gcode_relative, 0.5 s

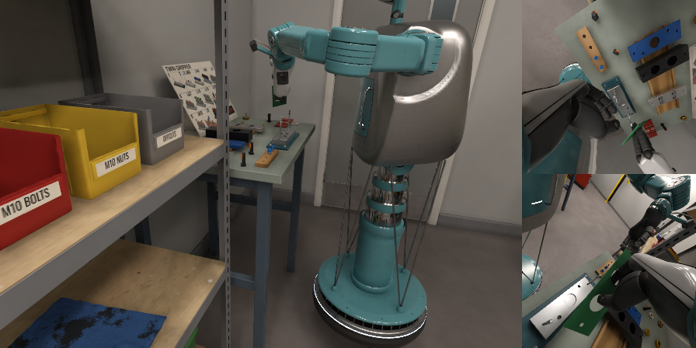R 430 -75 1024, 0 0 -100, 0 100 0, 5, tips 15 33 124, 15 61 125, 6 44 74. L 430 57 1067, 2 -96 -27, 12 -26 96, 11, tips 16 -34 123, 23 -61 125, 6 -60 124. Base. Camera 403 1172 1210, 7 -92 -37, -100 -8 3

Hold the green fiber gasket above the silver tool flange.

T1 G91 G1 X0.0 Y0.0 Z0.0 A0.0 B0.0 C0.0 S4.3
T2 G91 G1 X0.7 Y-17.9 Z21.0 A12.4 B5.6 C2.4 S14.4
T2 M100 (thumb) 0.0 3.7 2.0
T2 M100 (index) 0.8 -1.2 0.7
T2 M100 (middle) 0.0 -1.6 1.4
